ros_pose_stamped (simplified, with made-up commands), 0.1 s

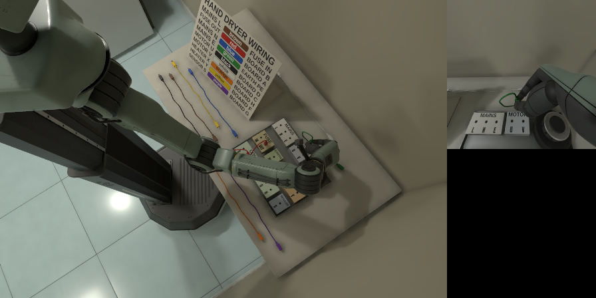R 644 -23 1004, -20 51 -83, 97 23 -9, 0, tips 21 44 148, 22 68 151, 8 54 76, -14 52 67. Base. Camera 396 -329 2045, -7 28 -96, 100 -3 -8
pose: {position: {x: 0.6442, y: -0.0230, z: 1.0039}, orientation: {x: -0.605, y: -0.743, z: -0.144, w: 0.249}}
gripper: {position: 0.0000}
thumb: {thumb_x: 0.0208, thumb_y: 0.0441, thumb_z: 0.1482}
index: {index_x: 0.0216, index_y: 0.0680, index_z: 0.1506}
middle: {middle_x: 0.0084, middle_y: 0.0544, middle_z: 0.0757}
ring: {ring_x: -0.0137, ring_y: 0.0522, ring_z: 0.0673}
base: {forward: 0.0000, left: 0.0000, turn_left: 0.000}

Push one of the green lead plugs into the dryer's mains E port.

pose: {position: {x: 0.6144, y: 0.0024, z: 0.9935}, orientation: {x: -0.513, y: -0.801, z: -0.142, w: 0.276}}
gripper: {position: 0.0001}
thumb: {thumb_x: 0.0258, thumb_y: 0.0768, thumb_z: 0.1332}
index: {index_x: 0.0285, index_y: 0.0343, index_z: 0.1338}
middle: {middle_x: 0.0083, middle_y: 0.0544, middle_z: 0.0758}
ring: {ring_x: -0.0137, ring_y: 0.0522, ring_z: 0.0674}
